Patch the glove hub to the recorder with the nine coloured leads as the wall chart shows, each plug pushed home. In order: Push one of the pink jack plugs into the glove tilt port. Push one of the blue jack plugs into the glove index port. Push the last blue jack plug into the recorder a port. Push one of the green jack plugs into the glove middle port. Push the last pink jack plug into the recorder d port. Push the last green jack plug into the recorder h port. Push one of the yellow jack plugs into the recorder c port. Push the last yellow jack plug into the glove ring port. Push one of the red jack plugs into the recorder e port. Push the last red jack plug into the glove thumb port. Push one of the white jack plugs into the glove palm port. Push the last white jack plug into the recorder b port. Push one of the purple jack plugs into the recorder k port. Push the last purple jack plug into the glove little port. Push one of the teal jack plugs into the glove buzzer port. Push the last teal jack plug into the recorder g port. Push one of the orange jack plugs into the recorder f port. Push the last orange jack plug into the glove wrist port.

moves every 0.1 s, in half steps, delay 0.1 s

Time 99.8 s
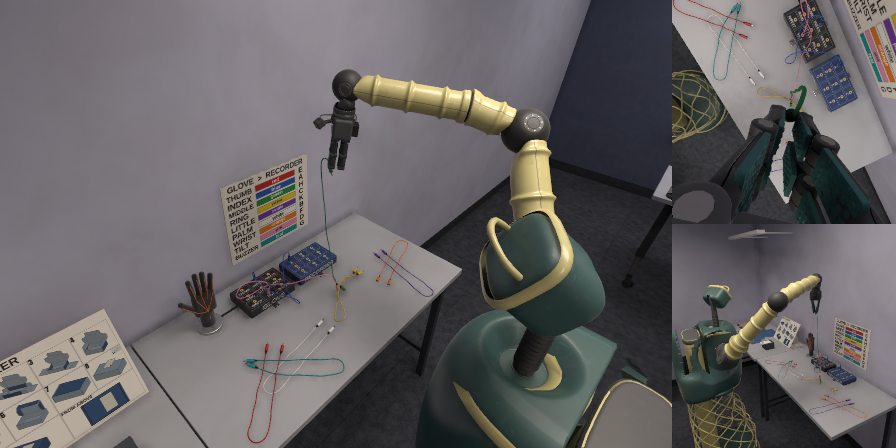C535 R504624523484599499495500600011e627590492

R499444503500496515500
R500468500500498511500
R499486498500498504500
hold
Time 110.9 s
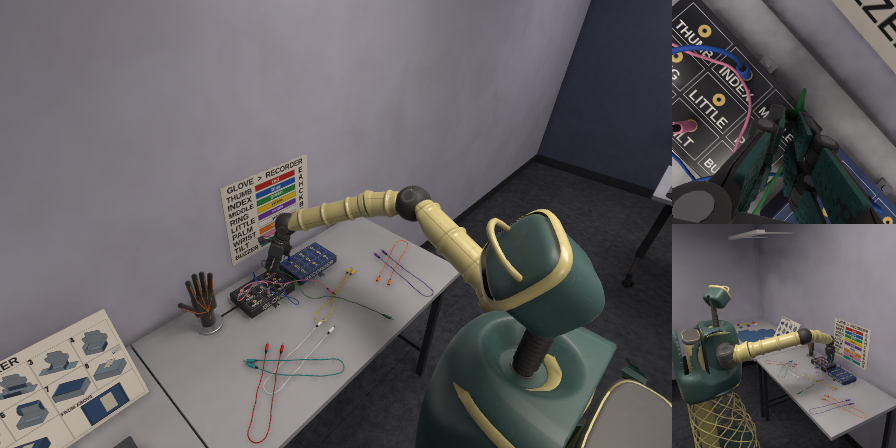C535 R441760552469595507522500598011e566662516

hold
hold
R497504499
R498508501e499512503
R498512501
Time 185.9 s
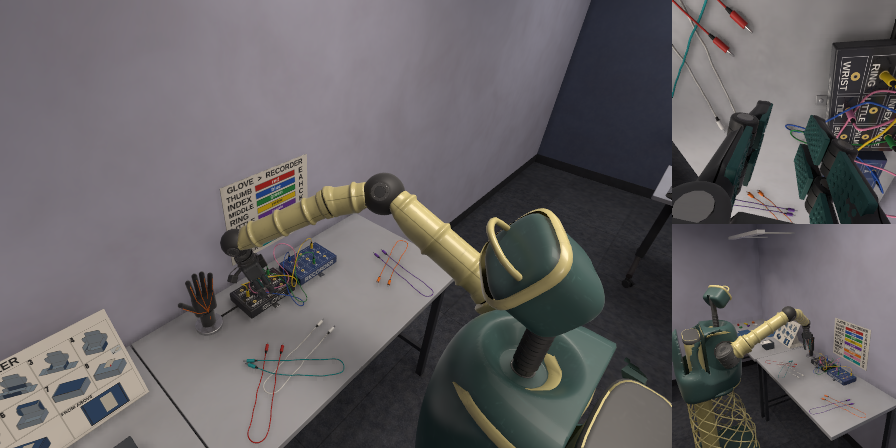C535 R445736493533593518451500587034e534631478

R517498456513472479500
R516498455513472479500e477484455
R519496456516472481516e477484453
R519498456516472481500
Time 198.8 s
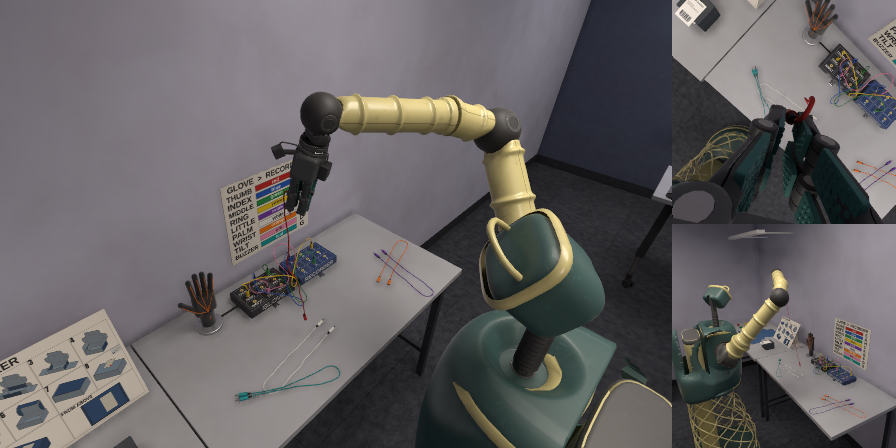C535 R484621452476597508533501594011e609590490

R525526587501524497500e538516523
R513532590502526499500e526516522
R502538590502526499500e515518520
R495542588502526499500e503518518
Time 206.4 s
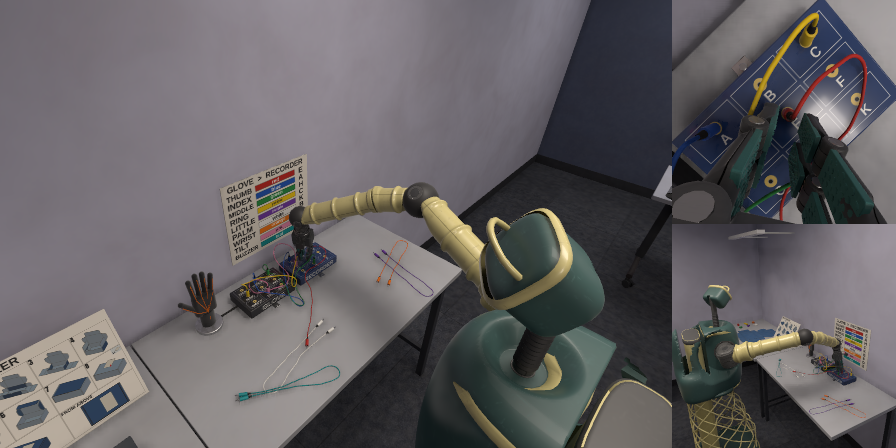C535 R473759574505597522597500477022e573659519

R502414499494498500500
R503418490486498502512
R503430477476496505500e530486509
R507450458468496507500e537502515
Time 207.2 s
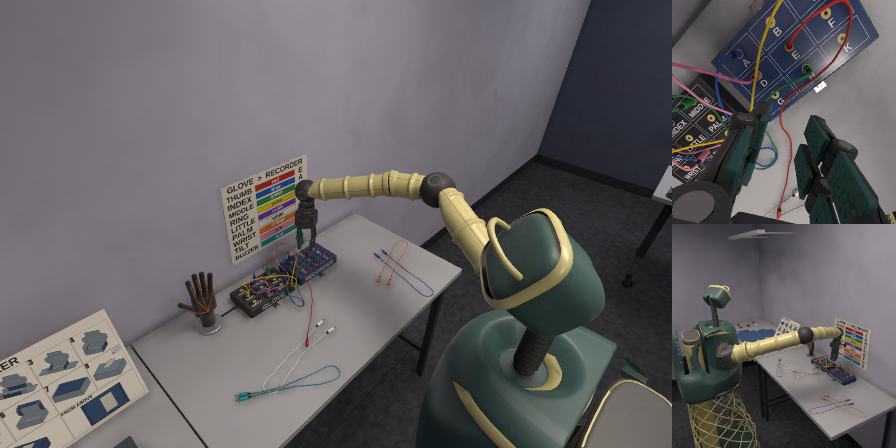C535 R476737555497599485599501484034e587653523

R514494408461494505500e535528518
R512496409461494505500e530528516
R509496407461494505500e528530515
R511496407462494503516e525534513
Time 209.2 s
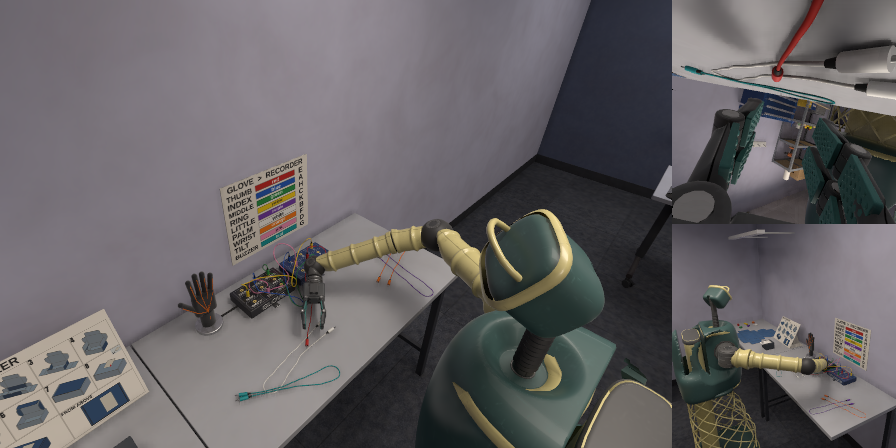C535 R486768485501530405600500502050e595703528

hold
hold
hold
hold
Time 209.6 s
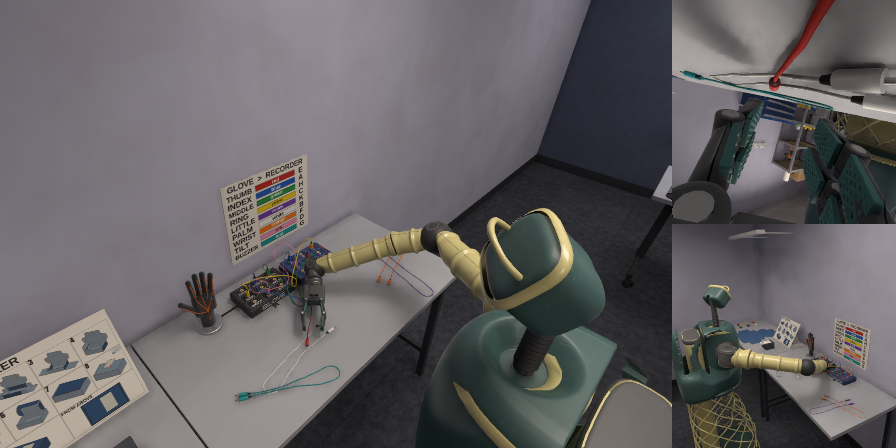C535 R486770485501530405600500501050e595704528

hold
R500498500
hold
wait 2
R489508489500500500492
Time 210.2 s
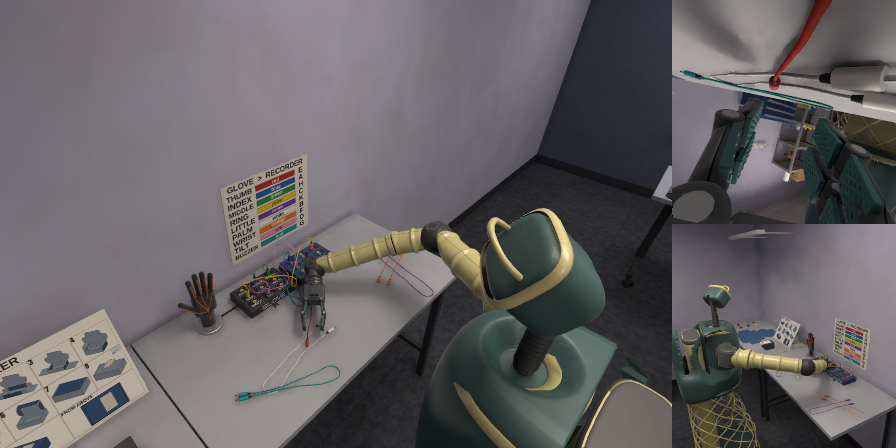C535 R486769485501530405600500501050e595704528

R481518480
R479522474500498500500
R481520475
R486520476
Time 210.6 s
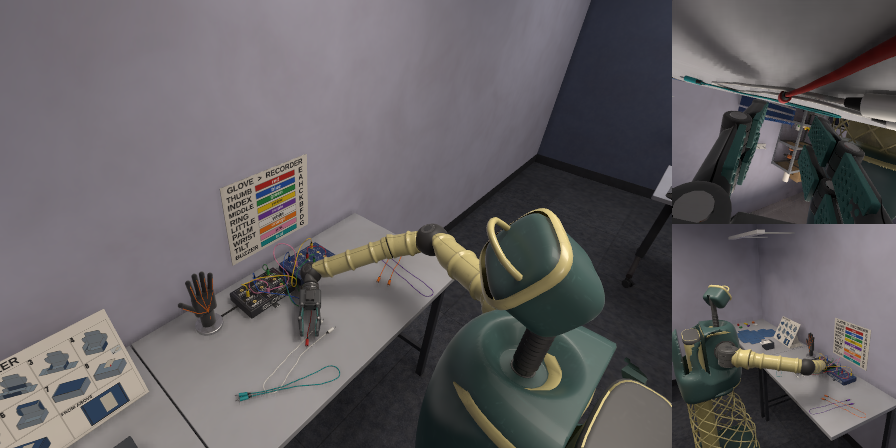C535 R482774480502530405600500502042e589706526

R491520478
R497516486
R501510497
R501510497
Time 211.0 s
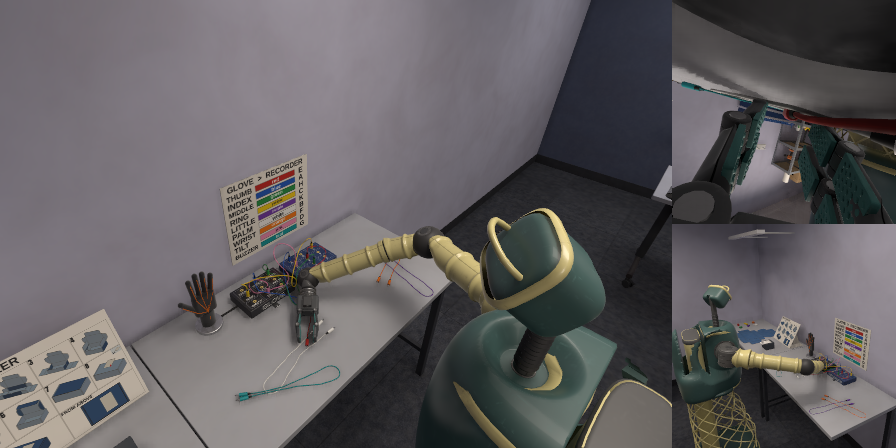C535 R481776477502530405600500502042e588708525

hold
hold
R501504502
R502498504501502502500
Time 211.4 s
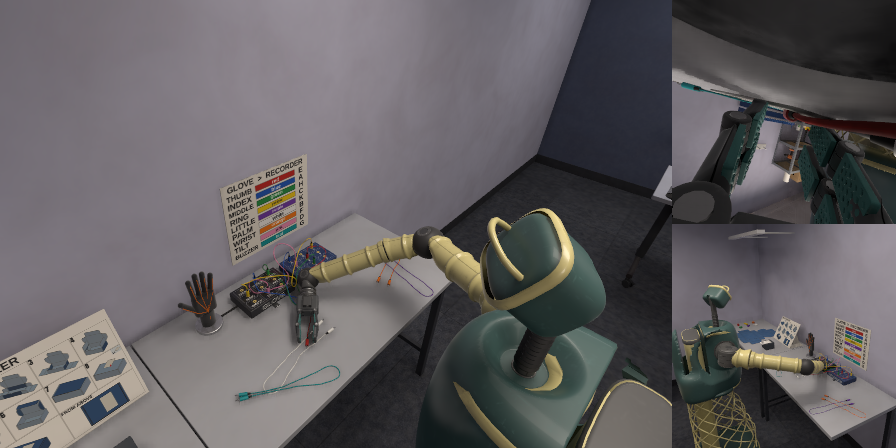C535 R481776477502530404600500502042e587708525

R502500504
R502504504e509510501
R501504502e504508500
R501504502
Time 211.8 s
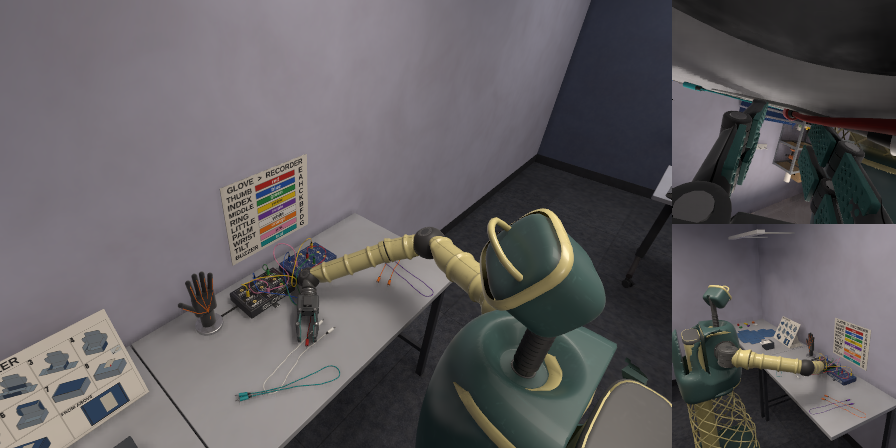C535 R481776478501529404600500502042e588709525

R501504502503500501460
R501504502503500501460
R501504502501500502460
hold
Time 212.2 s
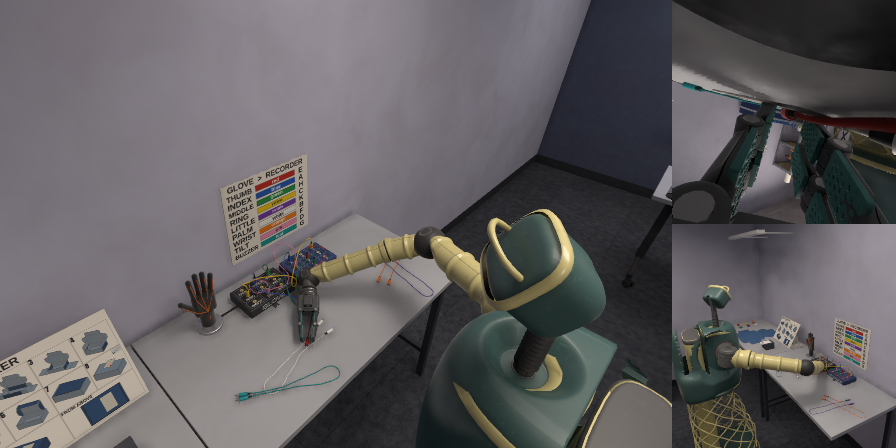C535 R481776478501530404600500502011e589708525

hold
hold
R498496501
R498484501
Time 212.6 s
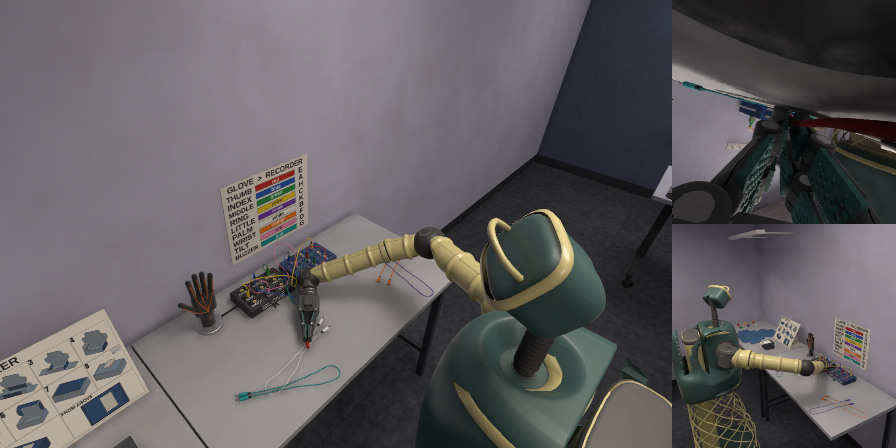C535 R481776478501530404600500502005e589708526

R496462500504498500500
R496434500508490499500
R490416502515482500500e477438501
R480410508520476502500e461432494
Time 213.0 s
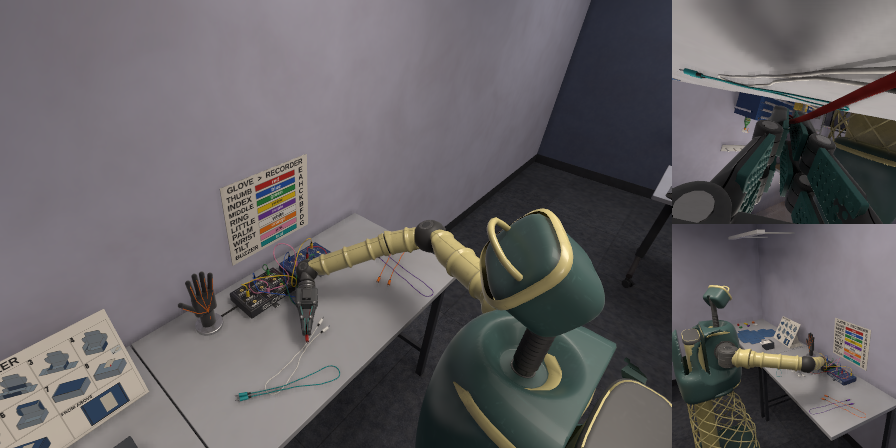C535 R480763478507536407600501508005e587698526

R472410516523472503500e445422486
R463410522523470503500e433424478
R460412523524470505500e428424471
R458416524525470507500e428428467
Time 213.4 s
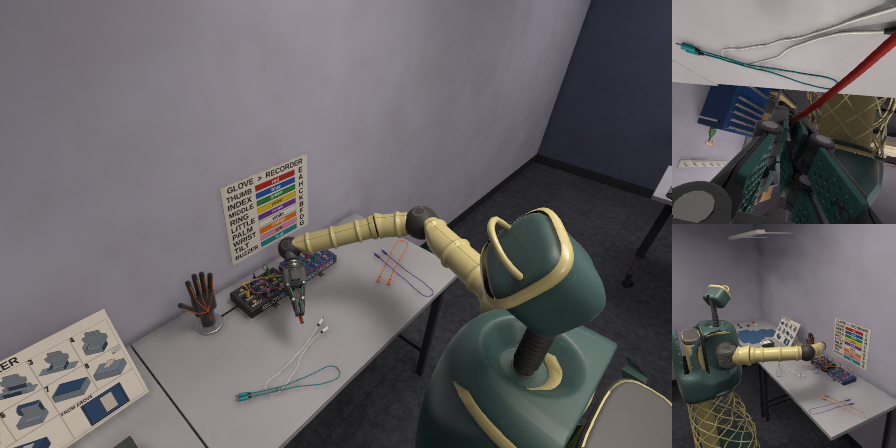C535 R473743483525552418596501529005e574682522

R457430526523470510500e431440464
R457456526523470510500e432458461
R458478528523470510500e434472460
R459492528522470512500
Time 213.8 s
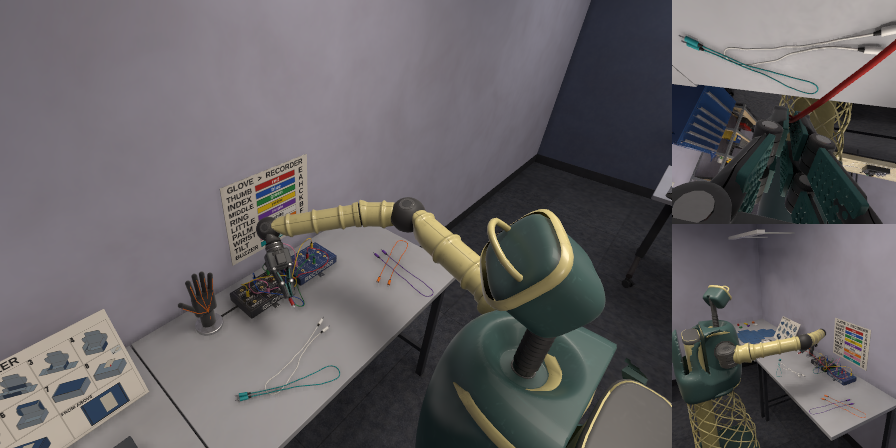C535 R463732489536567436587501550005e560672514

R461500527521470513500
R462502529521470515500
R460502529522470517500
R463502530520470518500
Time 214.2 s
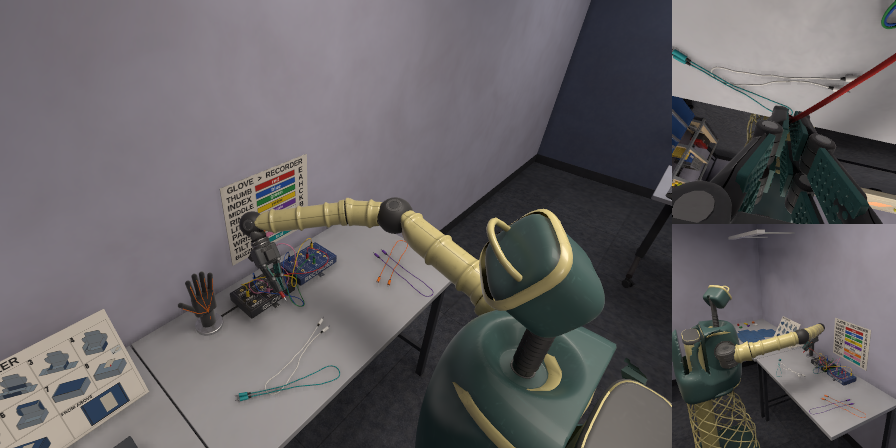C535 R455732495540580455573501568005e549667506

R464504532518470518500e471492477
R464504532517470519500
R462506533517470521500
R464504532515470522500
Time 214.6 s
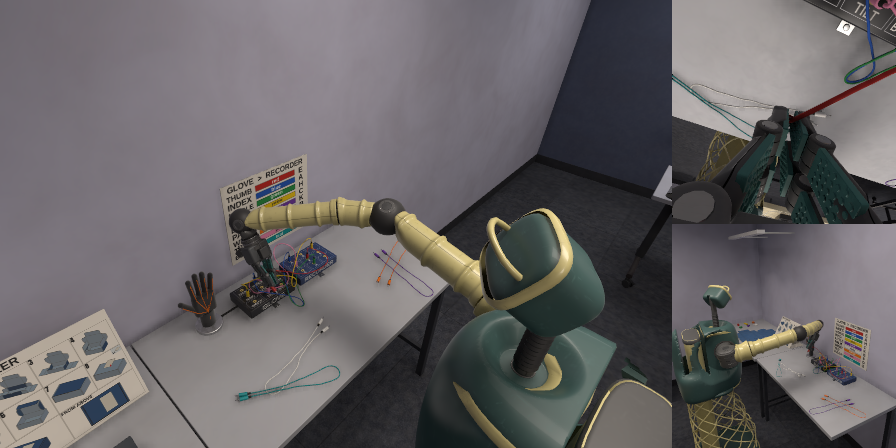C535 R446733502536590475556501583005e543665501

R464504532514470523500
R462506535512470523500
R461506538512470523500e504498500
R463506537511472526500e506502508
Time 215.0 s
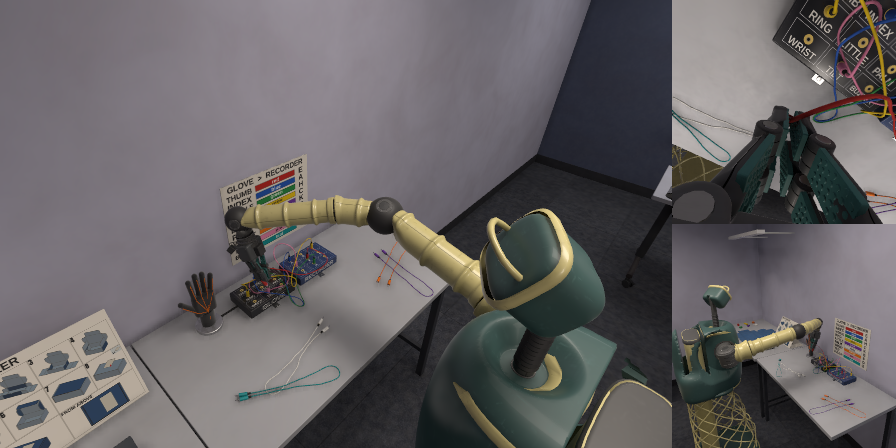C535 R438734510525596490536500593005e542663499

R464506539509470527500e511502511
R462506539506470526500
R462508539504470526500
R461510538504470526500
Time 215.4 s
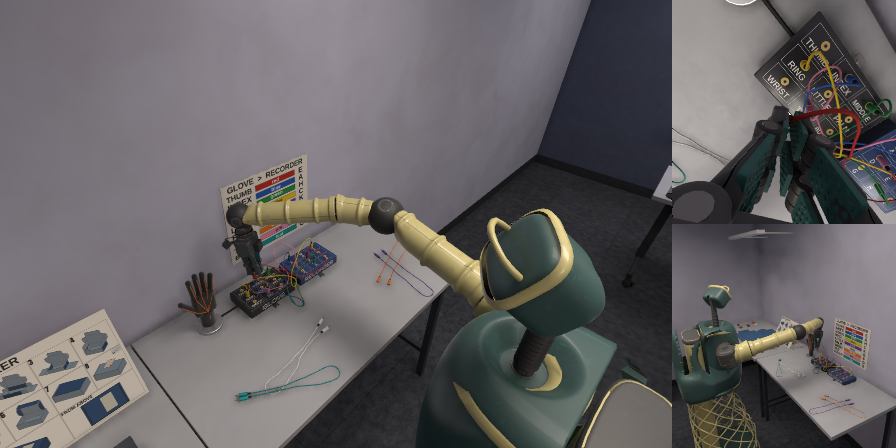C535 R428735519505600499511501599005e543664501

R462508539502472527500
R462508539502472525500e514528514
R468518537500472526500e514532518
R474538530498470527500e521542524
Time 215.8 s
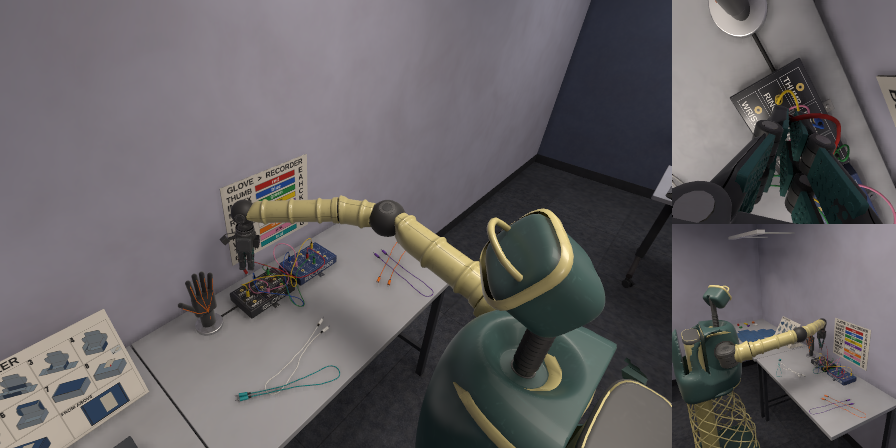C535 R421737526489599498492501600005e545669503

R482554525498472527500
R490570517495474526500
R496574510495480519500
R500572504497488510500
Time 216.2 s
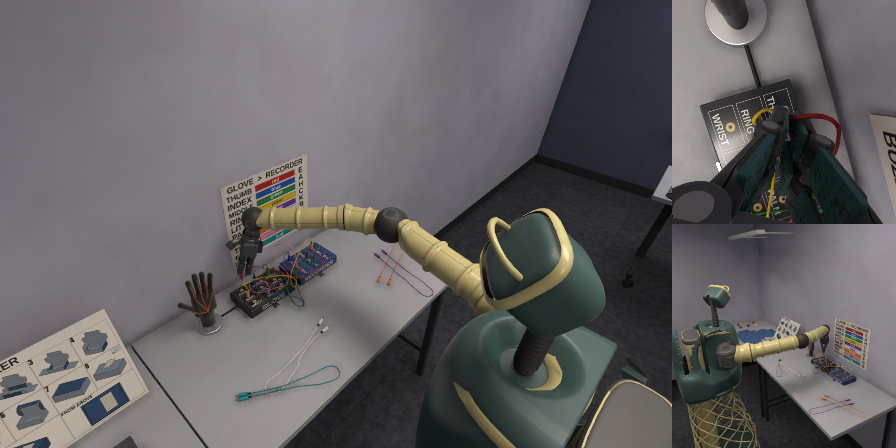C535 R418753530472596492472500596005e550680508

R500560500500494504500e507540506
R502538499
R503520501
R503506501
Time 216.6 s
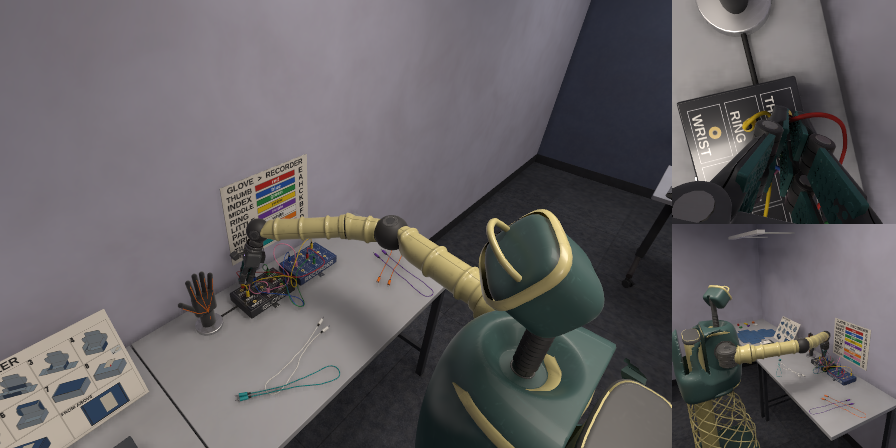C535 R418759531471595491470500596005e551686509

R499504498
R499504498
hold
hold
hold
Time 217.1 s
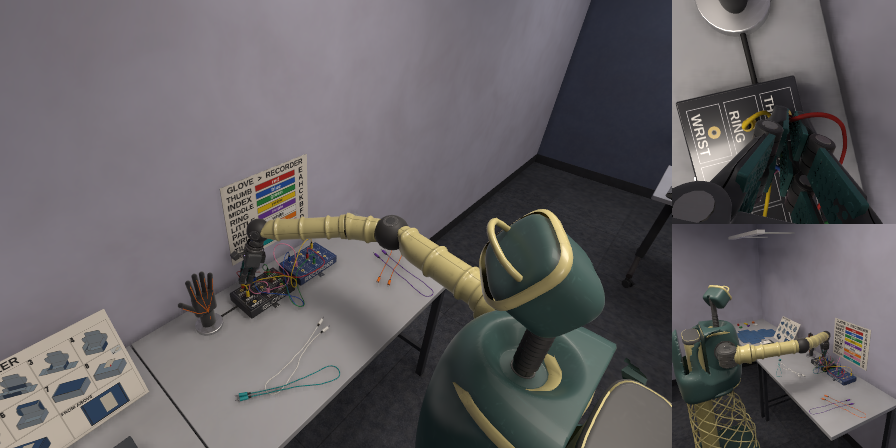C535 R418759531471595491470500596005e551686509

hold
R500508500
R499512498
R499516498
R500520500
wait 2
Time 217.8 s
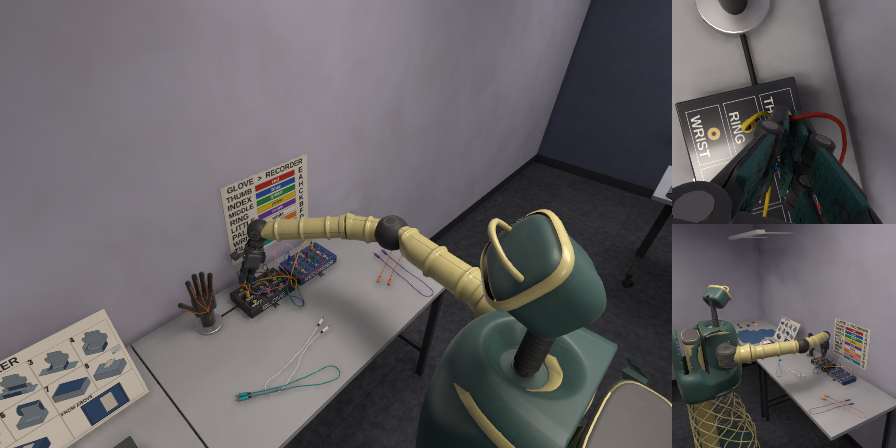C535 R418759530470595491470500596005e551686509

R500508500
R500498500
R497496499
R494496496
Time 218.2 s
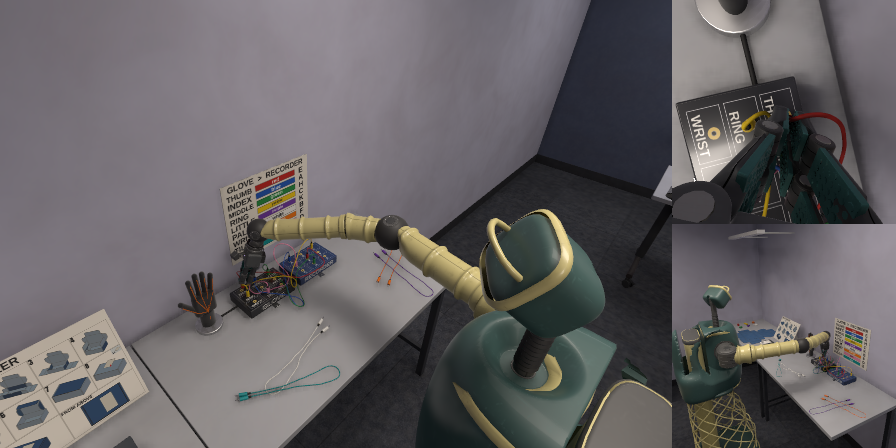C535 R418759531471595491470500596005e550685508

R494496496
R495500498
R497506499
R499510498
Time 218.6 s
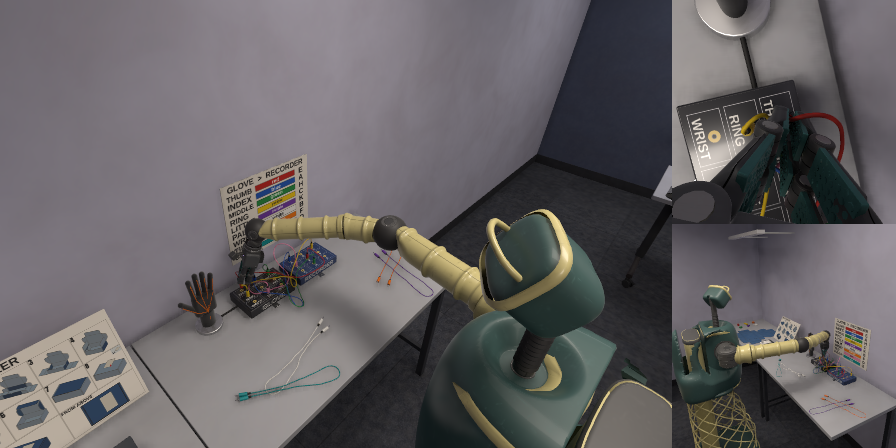C535 R417759530471595491470500596005e549686507

R499510498
R499512498
hold
hold
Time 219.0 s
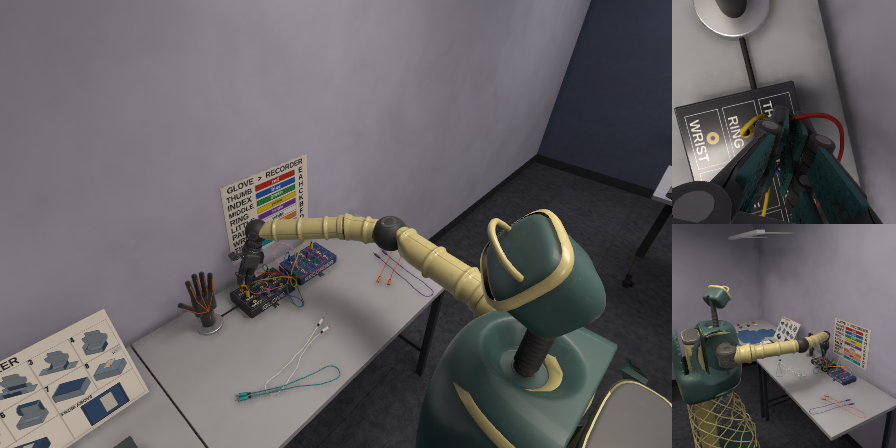C535 R417760530471595491471500596005e549686507

R499506498
R499502498
R499500498
R498502496
R498506496
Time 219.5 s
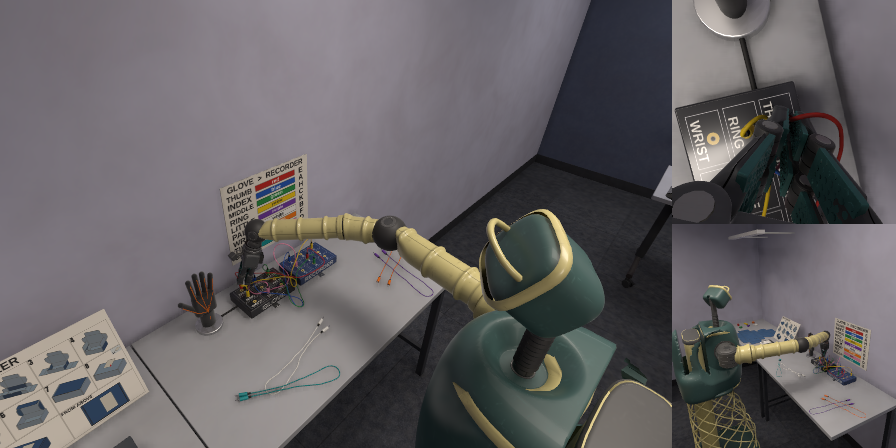C535 R417759530471595491470500596005e549686507

R499510498
R500508500
hold
hold
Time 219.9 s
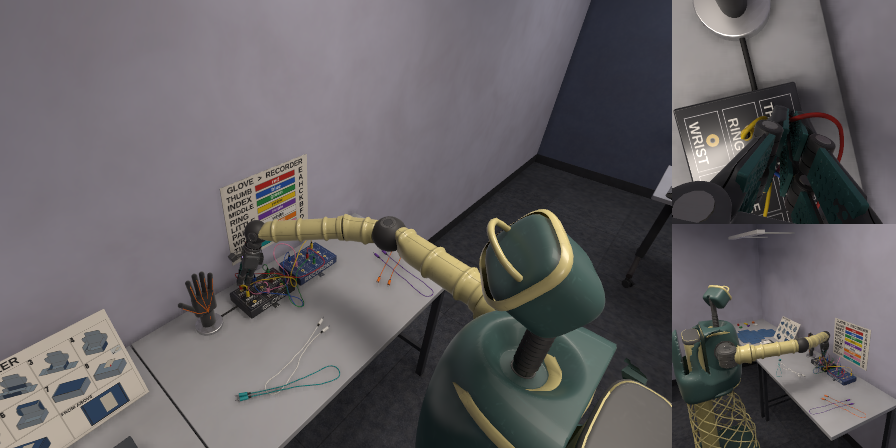C535 R417760530471595491470500596005e548686507

R500510500
R500518500
R500524500e499518498
R500526500e501520497
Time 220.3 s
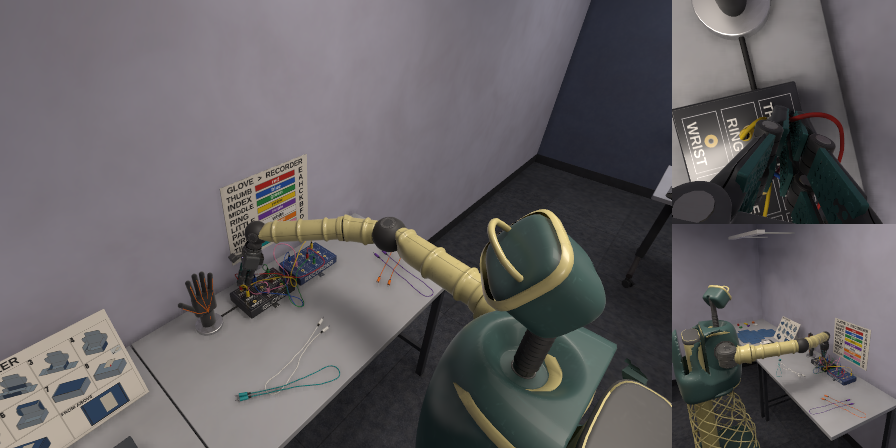C535 R417761530470595491470500596005e549687507

R499530498
R499532498
R499530498
R499524498
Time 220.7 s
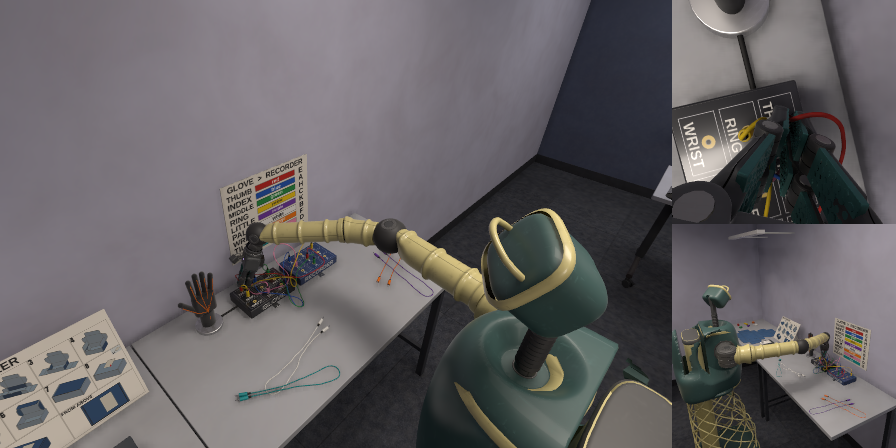C535 R417763530470595491471500596005e549688507

R499514498
R499504498
R499502498
hold
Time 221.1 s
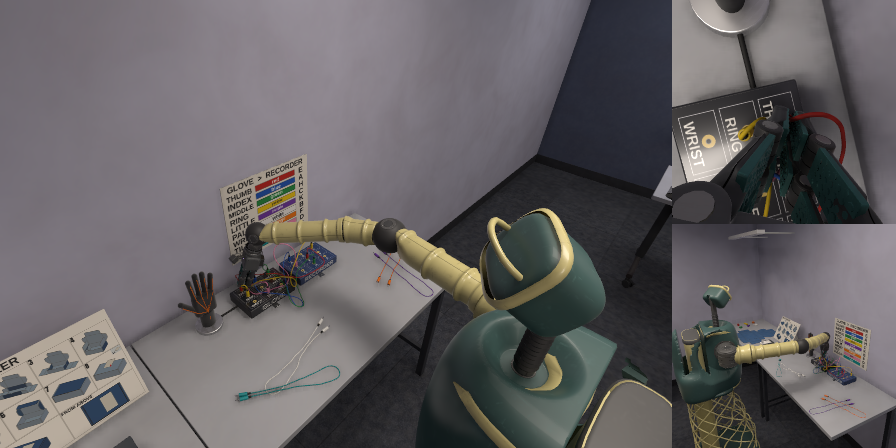C535 R417763530471595491471500596005e549688507

hold
R498502496500500500516
hold
hold
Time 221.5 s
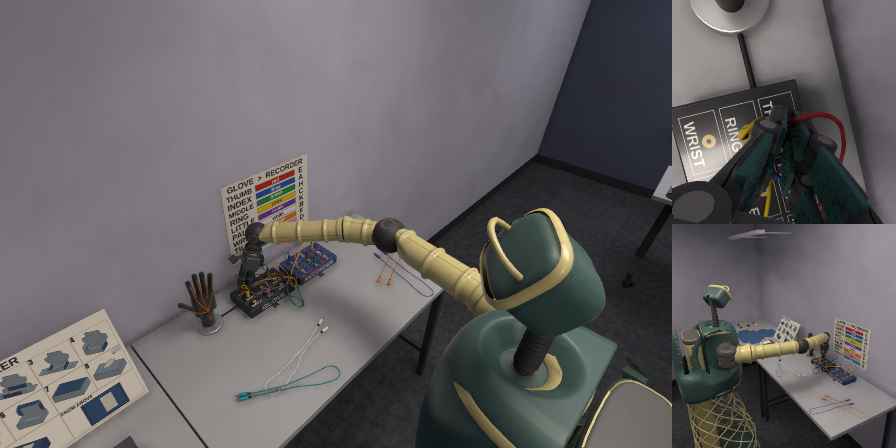C535 R417763529471595491471500596021e548688507

R500500500
R500494500
R501482502
R501460502
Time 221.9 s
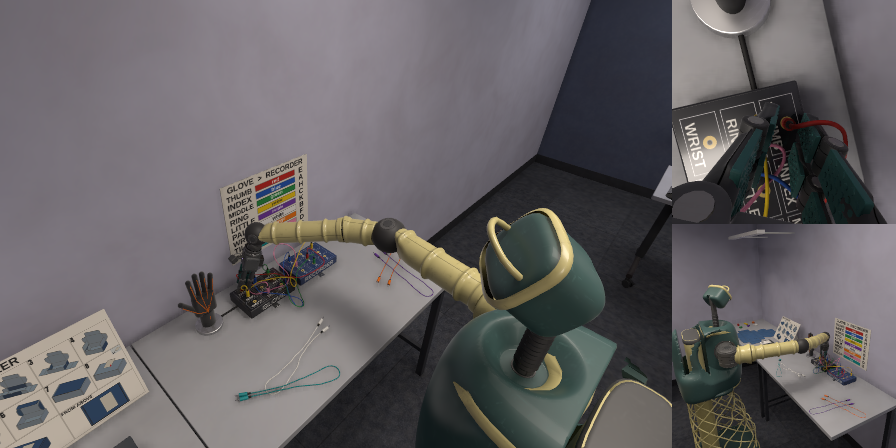C535 R417761530471595491471500596022e549687507

R500438500e506470504
R500424500501500497500e504466500
R500420500502498495500
R503430497504494488512
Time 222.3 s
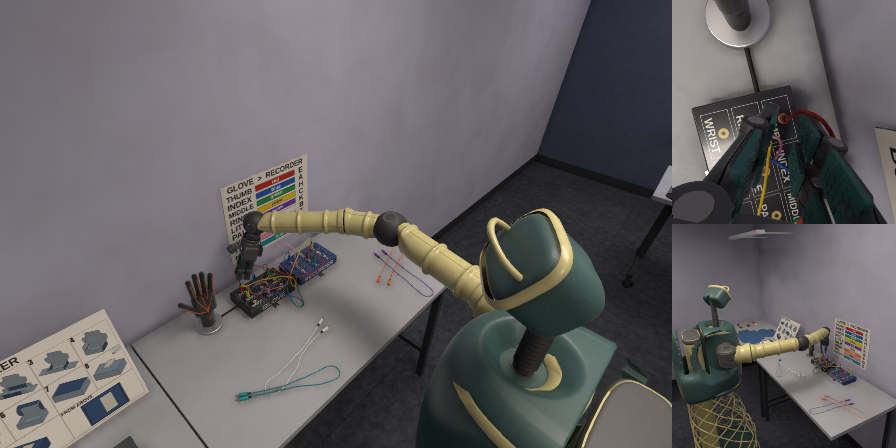C535 R417746530473596492470500595022e549679507

R512448493507488480500
R524470486508484473500
R538484482511482469500
R548490476513482469500e491474489
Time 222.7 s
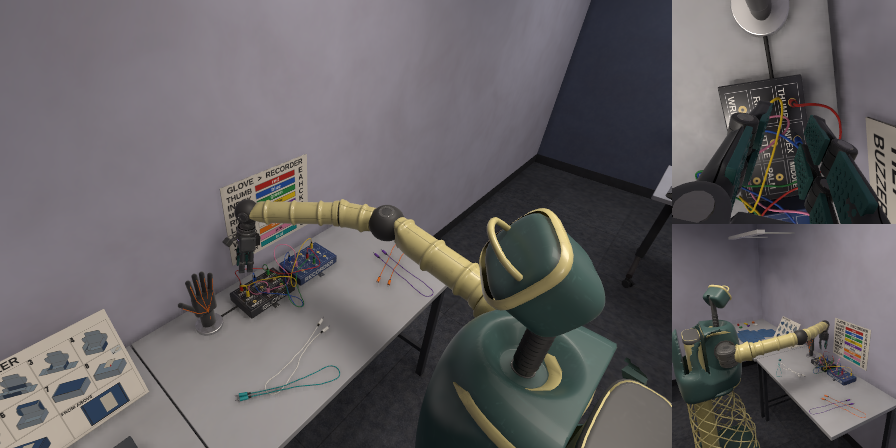C535 R424738526494600498458500591034e544671503

R556492473513482469500e500474496
R558494472516482470500e504470498
R560494471516482470500
R561496469516482470500
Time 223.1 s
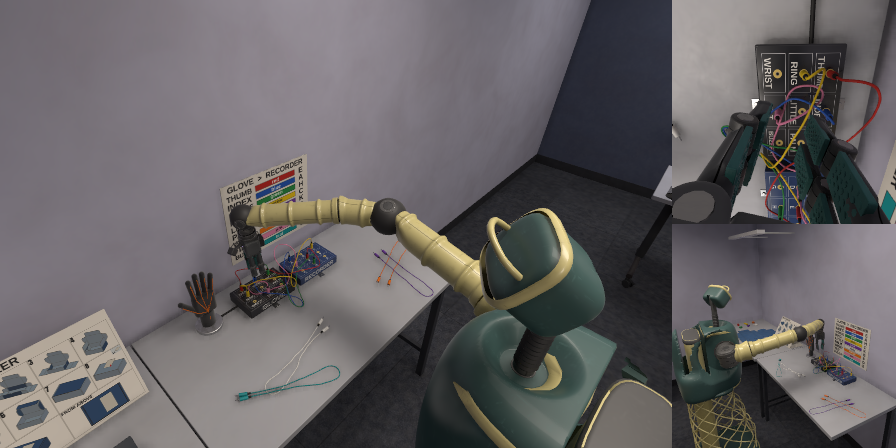C535 R435737521513599508448500585034e545664503

R559492469518482471500
R558494467518482471516e501468493
R557496466518484471500e501470491
R557496466521484472500e501470491
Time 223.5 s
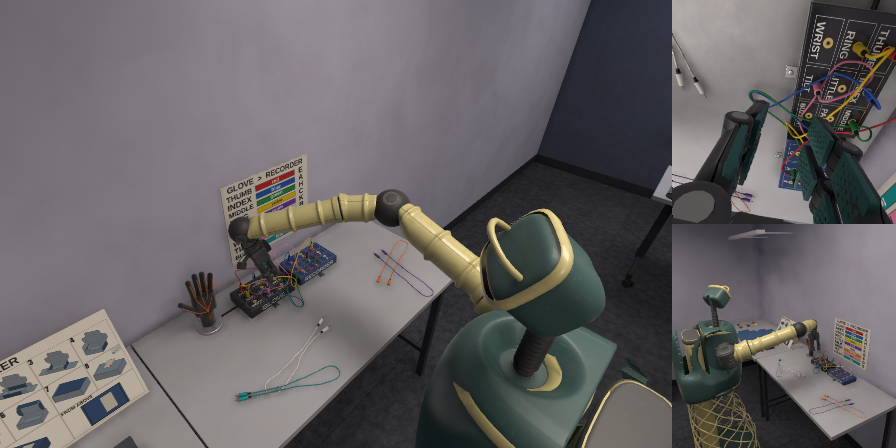C535 R448736514531592525437500577050e547656502

R557496466522482474500
R559502465522482474500
R558510463522482474500e486452471
R556524464522482476500e478454463
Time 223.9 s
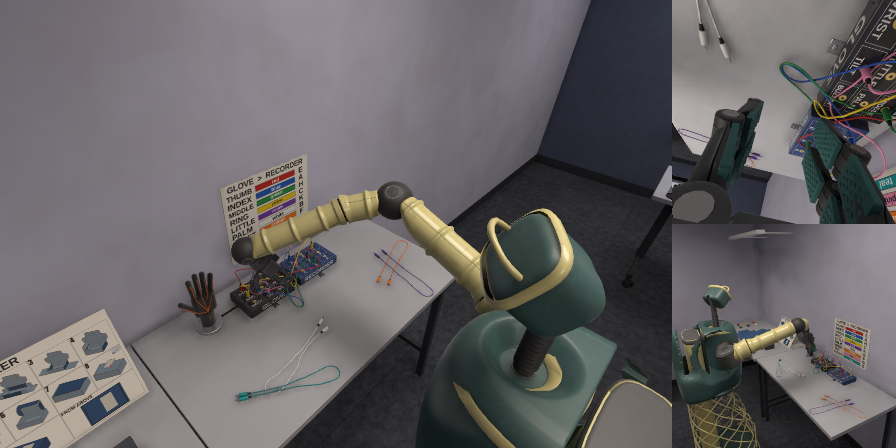C535 R462737506542577548425500566050e546646498

R558542463525484477500
R560560462526484479500e464484459
R560570462526482479500e452484446
R556572464526484479500
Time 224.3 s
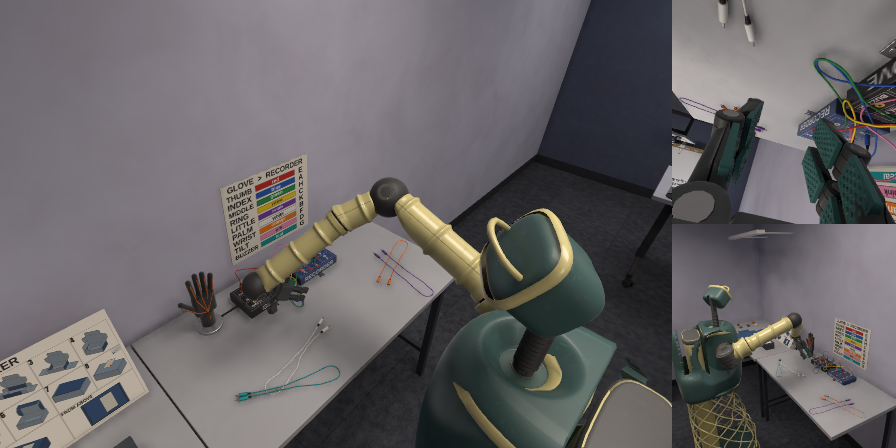C535 R474748499545561565418500557050e539641489

R550574464527484480500
R540574471525484483500e449542460
R528568480523486486500e453548465
R516554487516490491500e463544474
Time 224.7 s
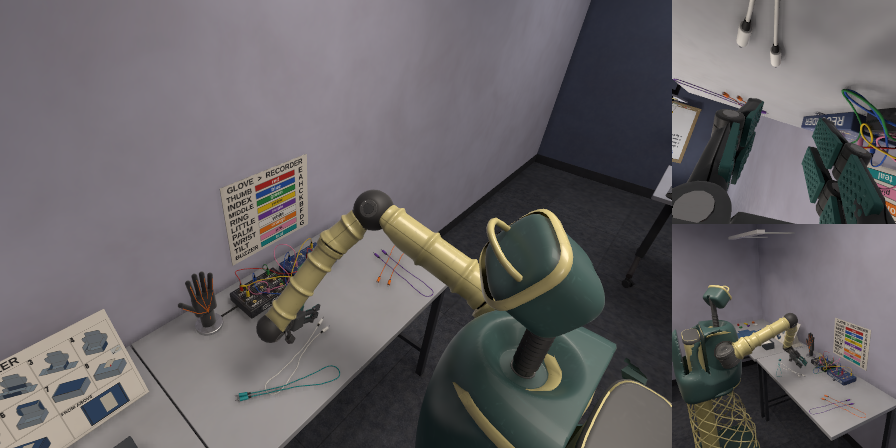C535 R483764493543541580412500547050e528649479

R508534492
R503518497
R502508499500500500500
hold
